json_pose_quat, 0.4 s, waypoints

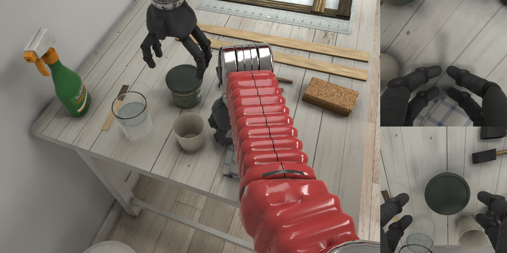R 728 -217 123, 0 0 -100, -100 0 0, 97, tips 18 -57 147, 18 56 147, -18 57 147, -18 -57 147. L 576 -146 22, 8 -16 -98, -78 -62 4, 6, tips 18 11 147, 18 -11 147, -18 -13 148, -18 13 147. Camera 495 198 561, 27 -50 -82, -93 -37 -8
{"right": {"position": [0.728, -0.217, 0.123], "rotation": [0.002, 0.708, -0.707, 0.000], "gripper": 0.097, "thumb": [0.018, -0.057, 0.147], "index": [0.018, 0.056, 0.147], "middle": [-0.018, 0.057, 0.147], "ring": [-0.018, -0.057, 0.147]}, "left": {"position": [0.576, -0.146, 0.022], "rotation": [0.055, 0.898, -0.430, 0.069], "gripper": 0.006, "thumb": [0.018, 0.011, 0.147], "index": [0.018, -0.011, 0.147], "middle": [-0.018, -0.013, 0.148], "ring": [-0.018, 0.013, 0.147]}}

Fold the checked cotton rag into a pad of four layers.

{"right": {"index": [0.018, 0.057, 0.147]}, "left": {"position": [0.575, -0.146, 0.031], "gripper": 0.014, "thumb": [0.018, 0.016, 0.147], "index": [0.018, -0.016, 0.147], "middle": [-0.018, -0.016, 0.147], "ring": [-0.018, 0.017, 0.147]}}
